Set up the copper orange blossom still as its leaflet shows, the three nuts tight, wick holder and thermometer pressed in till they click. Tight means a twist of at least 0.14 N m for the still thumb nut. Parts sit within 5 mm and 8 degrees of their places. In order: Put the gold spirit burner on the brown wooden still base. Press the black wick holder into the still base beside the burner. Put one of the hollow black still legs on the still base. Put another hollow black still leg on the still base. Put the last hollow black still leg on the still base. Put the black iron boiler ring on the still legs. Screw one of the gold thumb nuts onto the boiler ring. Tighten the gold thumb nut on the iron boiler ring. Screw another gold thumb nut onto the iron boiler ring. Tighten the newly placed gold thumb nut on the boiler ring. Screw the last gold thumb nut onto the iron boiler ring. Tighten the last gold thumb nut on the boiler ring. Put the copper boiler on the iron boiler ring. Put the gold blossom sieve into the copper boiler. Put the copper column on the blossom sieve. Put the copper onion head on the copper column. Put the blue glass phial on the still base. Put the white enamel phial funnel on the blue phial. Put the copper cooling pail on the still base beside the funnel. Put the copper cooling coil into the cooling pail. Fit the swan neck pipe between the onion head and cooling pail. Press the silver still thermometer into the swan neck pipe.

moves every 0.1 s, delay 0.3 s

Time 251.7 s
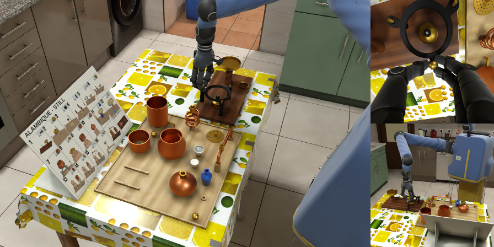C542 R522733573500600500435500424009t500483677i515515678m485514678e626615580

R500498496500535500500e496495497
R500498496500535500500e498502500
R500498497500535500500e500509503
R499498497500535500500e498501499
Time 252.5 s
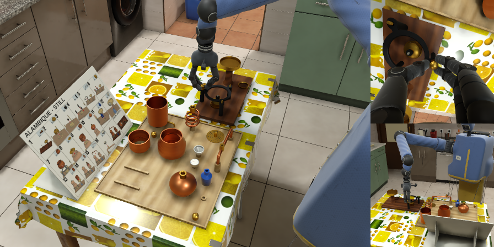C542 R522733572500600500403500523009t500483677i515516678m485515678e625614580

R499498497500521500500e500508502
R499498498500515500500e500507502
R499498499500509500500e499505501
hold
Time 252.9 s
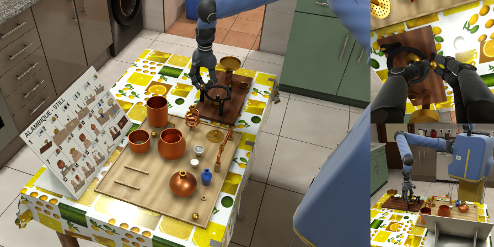C542 R522733572500600500424500565009t500484677i515516678m485515678e625615580

hold
hold
Rt500506497i500496498m500497498
Rt500502500i500499500m500499500
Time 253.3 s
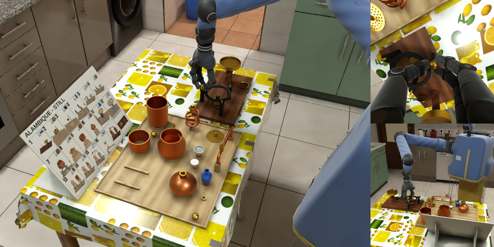C542 R522733572500600500435500576009t500484677i515516678m485515678e625616581

Rt500499500i500501500m500501500
Rt500498500i500502500m500503500
Rt500497500i500504500m500504500
Rt500496500i500505500m500505500
R500499498t500493499i500507500m500509500
Ri500504500m500506500
Rt500497499m500503500
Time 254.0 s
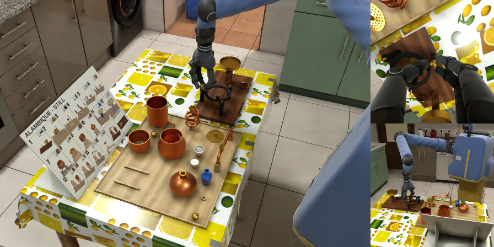C542 R521733572500600500435500576016t500480678i515519678m485518678e625616581

hold
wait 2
R500498499500494500500
R500498499500487500500
R500499499500480500500
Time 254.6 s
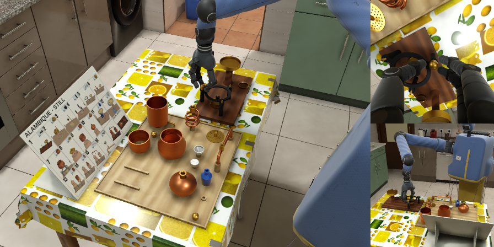C542 R521733572500600500435500576027t500474676i515524678m485524678e625616581

R501499499500473500500e498494498
R501498499500466500500e498491497
R500497499500460501500e498491497
R501499500500458500500e498491497
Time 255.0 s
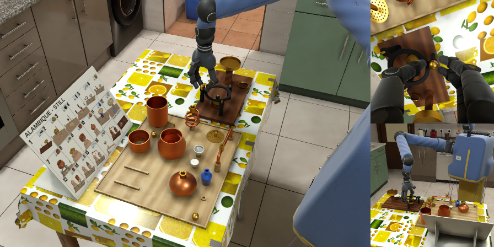C542 R521734572500600500422500562027t500474676i515524678m485524678e625616580

R500498500501458500500e497490496
R500498500501458500500e496491495
R500498500500458500500e496491495
R499498499500458500500e496490495
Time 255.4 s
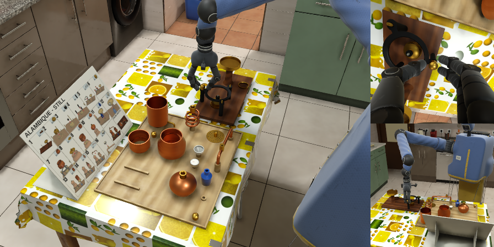C542 R522733572500600500401500517027t500474676i515524678m485524678e624610579

R499499499500457500500e494490494
R500498500500458500500e495490494
R499497500500458500500e495490494
R499498499500457500500e493489494
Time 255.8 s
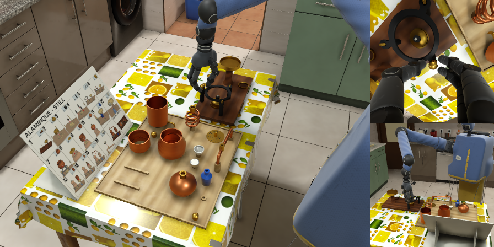C542 R522733572500600500416500446027t500474676i515524678m485524678e623605576

R499499499500457500500e493489493
R499499498500457500500e493489492
R500499498500458500500e493490492
R499498499500458501500e493488492
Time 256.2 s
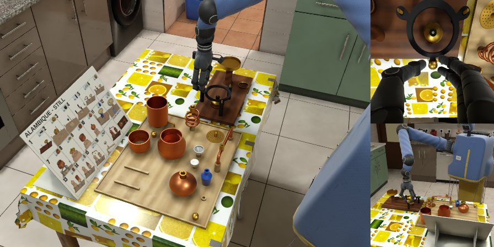C542 R521733573500600500458500409027t500474676i515524678m485524678e621599573

R499499499500458500500
R499498498501458500500e496499498
R499498497500459501500e499504501
R500499498500459500500e500507503
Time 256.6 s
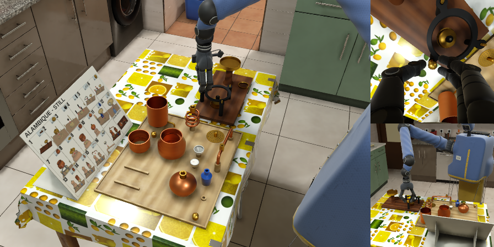C542 R521734573500600499524499403027t500474676i515524678m485524678e618593569

R499498498500460500500e499506502
R499499498500460500500
R499498498501460500500e495496496
R500498497500459500500e498502501
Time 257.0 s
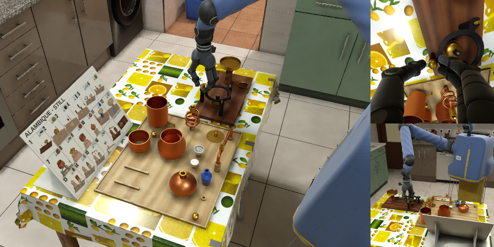C542 R521733573500600500582500443027t500474676i515524678m485524678e617592568

R501499498500459500500e502509506
R501499499500463500500e506519512
R500499499500468500500e509527516
R500499498500474500500e508526515
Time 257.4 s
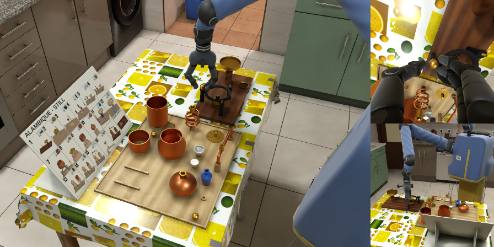C542 R520733572501600500600499502027t500474676i515524678m485524678e616591567

R500499498500482500500e505520511
R500498498500489500500e502514507
hold
hold
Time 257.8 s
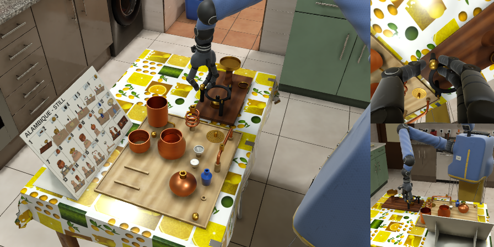C542 R520734572500600500587500550027t500474676i515524678m485524678e620599573

Ri500499500m500499500
Rt500505500i500494500m500494500
hold
Rt500505500i500494500m500494500
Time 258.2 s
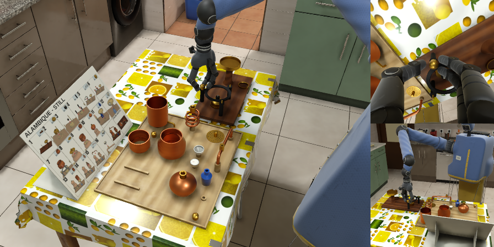C542 R520733572500600500582500558027t500474676i515524678m485524678e621602574

Rt500505500i500494500m500494500
Rt500505500i500494499m500494499
Rt500505500i500499499m500494499
Rt500501500i500497499m500498500
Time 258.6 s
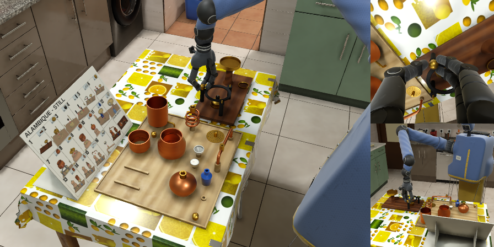C542 R520733572500600500582500558016t500480676i515518679m485518678e621602574

Rt500504498i500494498m500497499
Rt500505498i500493498m500496498
Rt500505498
R500498498500502500500t500505498i500493498m500495498
R500498498500506500500
R500498499500510500500
R500498499500514500500t500506498i500493498
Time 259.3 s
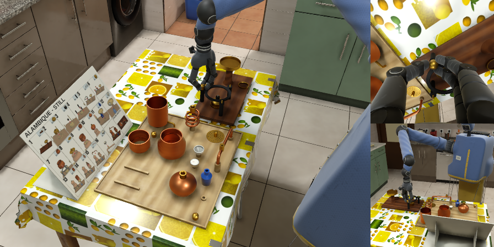C542 R520733572500600500582500558010t500482677i515516679m485515678e621602574

R500499499501518500500t500505498
R500499499501522500500
R500498499500525500500i500494498m500496499
R500499499500526500500t500506498
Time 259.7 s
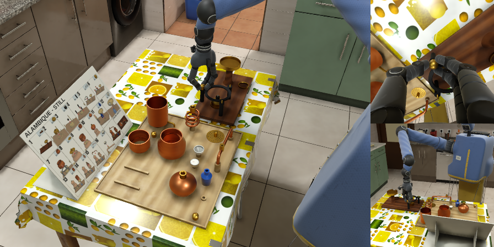C542 R520733572500600499588500548010t500483676i515516679m485515678e621604575

R500499499500525500500t500507497i500493497m500495498
R500498499500525500500t500508497i500492497e500507503
R500498499500525500500
R500498499500524500500
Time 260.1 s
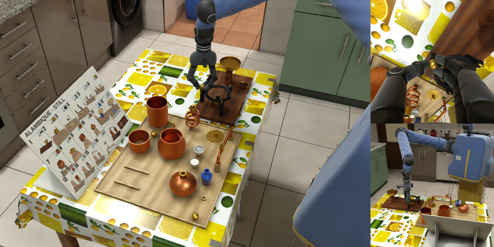C542 R520733572500600500599500510010t500482676i515516679m485514678e622607577

R500498499500524500500
R501498499500525500500
R501498498500525500500i500493498m500496499
R500498498500525500500m500495499e499507501
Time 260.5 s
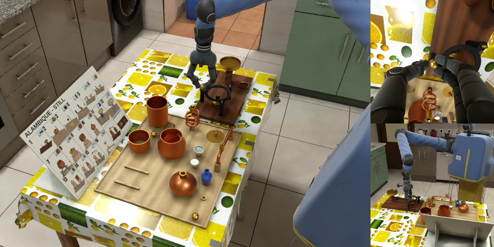C542 R520733573500600500597500476010t500482676i515515678m485514678e623610578

R501498499500525500500
R501498499500525499500
R501499499500522499500m500496498
R500499498500519500500e499502501
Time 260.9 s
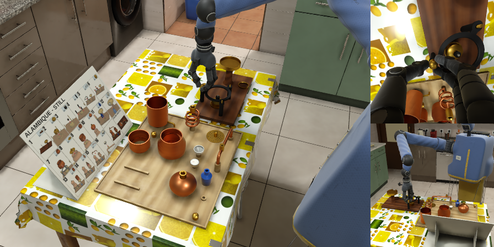C542 R520733573500600500581500442009t500482677i515515679m485513678e624613579

R501499499500515500500e498495498
R501499499500511500500e497493497
R501499498500506500500e498497498
R501499498500502500500t500508497i500494498m500497499
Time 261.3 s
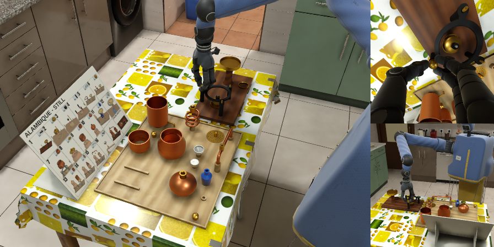C542 R521733573500600499552500415009t500482677i515515679m485513678e625615580

Rt500509497
hold
hold
R501498499500505500500
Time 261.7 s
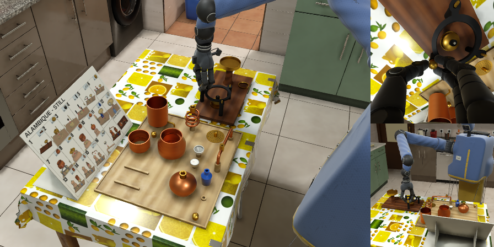C542 R521734573500600500543500410009t500482677i515514678m485513678e624613579

R501499499500512500500
R501499499500516500500
R501498498500518500500
R501499498500518500500
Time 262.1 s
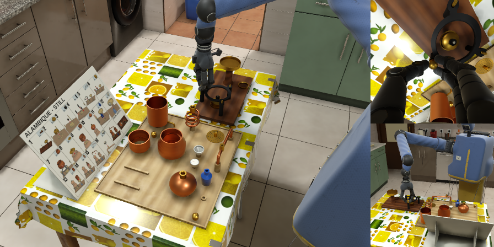C542 R521733573500600499537500407010t500482677i515514679m485514678e624613579

R501499498500518500500
R501498498500518500500e498504501
R501499498500517499500e496498499
R501499498500517499500e496493497
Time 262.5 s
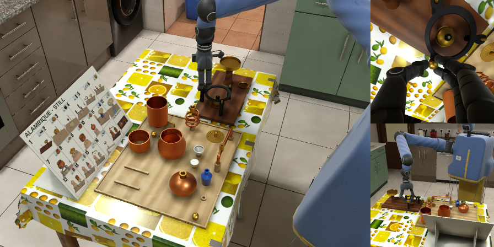C542 R521734573500600499514499401010t500482677i515514679m485514678e625616580

R501498498501518500500e498495497
R501498498501513500500e499500499
R501499498500506500500
hold
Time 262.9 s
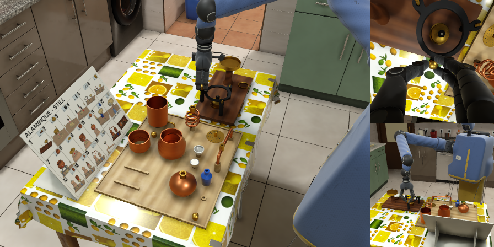C542 R521733573500600500483500401010t500482677i515514679m485514678e625614580

hold
hold
R501499498500506500500
R501499498500512500500
R500499498500514500500
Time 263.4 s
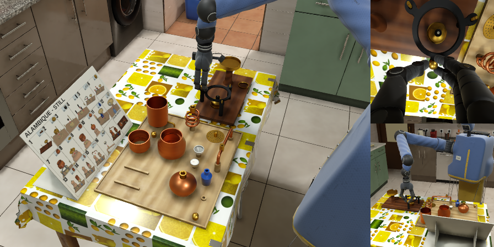C542 R521733573500600500474500403009t500482677i515514678m485514678e625614580

R500499498500515500500
R500498497500515500500
R500498497500514500500
R500498498500508500500
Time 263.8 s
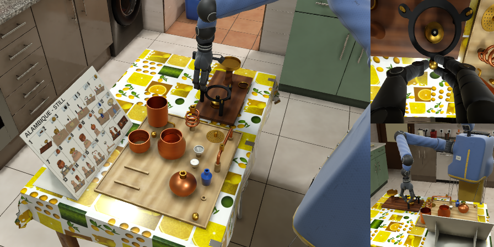C542 R521734573500600500462500407009t500482677i515514678m485515678e625615580

hold
hold
hold
hold
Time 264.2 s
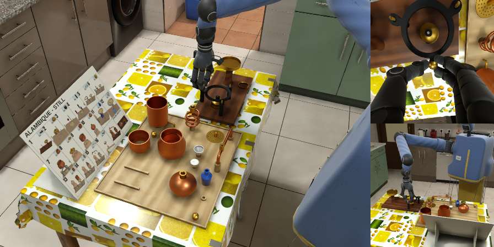C542 R521733573499600500443500418009t500482677i515513678m485515678e626617581

R500499498500507500500t500513494i500493497m500492497e495492497
R500499498500513500500t500515493i500492496m500490496e494487495
R500498498500515500500i500492497e496494497
R500497498500515500500
R500497497500515500500
R500497497500514500500
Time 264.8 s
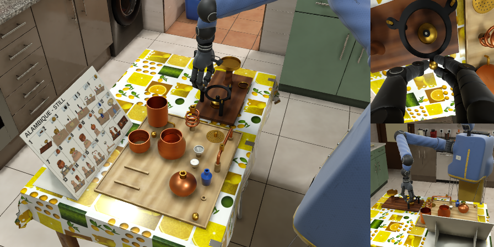C542 R522734573500600500435500424008t500483676i515513678m485514678e625613580

R500497497500509500500
hold
hold
hold
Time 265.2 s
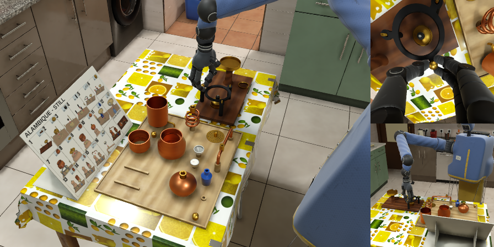C542 R522734573500600500420499440008t500483676i515513678m485514678e626614580

hold
R500498497500506500500
R500498497500513500500
R500497497500515500500
R500497497500515500500t500513495i500491496m500489496e498503500
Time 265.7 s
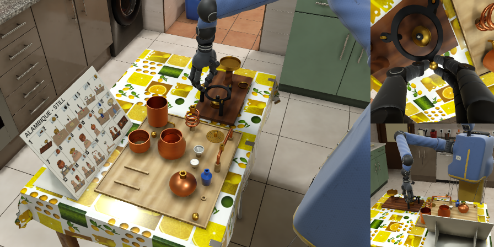C542 R522734573500600500418499443008t500483676i515513678m485514678e626615580

R500497497500515500500e496495497
R500497498500514500500e495490496
R500497498500509500500e496494497
hold
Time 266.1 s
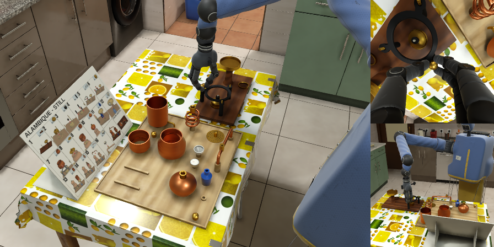C542 R522734573499600500408499461008t500483676i515512678m485514678e626616581

hold
hold
hold
hold
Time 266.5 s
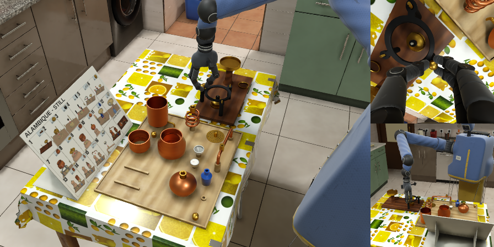C542 R522734572500600500404500473007t500483676i515512678m485515678e625613579

R500497498500507500500
R500497498500513500500
R500498498500515500500
R500498498501516500500
R500498498501516500500
